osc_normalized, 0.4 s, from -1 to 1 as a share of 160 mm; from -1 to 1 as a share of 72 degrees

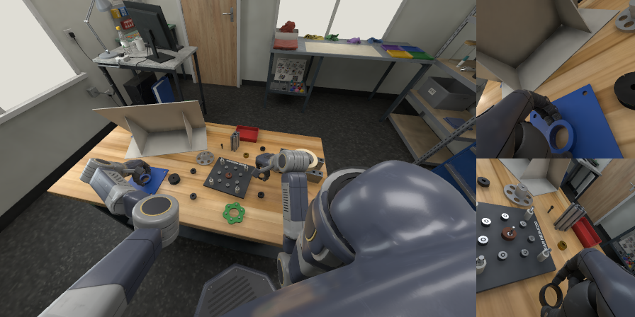R 396 -321 867, 1 0 -100, 99 -12 1, 21, tips 15 21 124, 15 68 126, 7 45 63, -10 42 56, -22 42 51. L 661 123 822, 0 0 -100, -88 47 0, 45, tips 16 -15 124, 23 -74 125, 7 -75 125, -10 -43 56, -22 -42 51. Base. Head -30 50. Camera 101 -39 1437, 56 -32 -76, -50 -87 0

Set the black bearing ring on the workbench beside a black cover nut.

[-0.064, -0.083, -0.280, 0.002, 0.000, -0.041, 0.88, 0.000, 0.000, 0.000, 0.000, 0.000, 0.000, 0.000, 0.000, 0.000, 0.000, 0.000, 0.000, 0.000, 0.000, 0.000, 0.000, 0.000, 0.000, 0.000, 0.000, 0.000, 0.38, 0.000, 0.000, 0.000, 0.000, 0.000, 0.000, 0.000, 0.000, 0.000, 0.000, 0.000, 0.000, 0.000, 0.000, 0.000, 0.000, 0.000, 0.000, 0.000, 0.000]
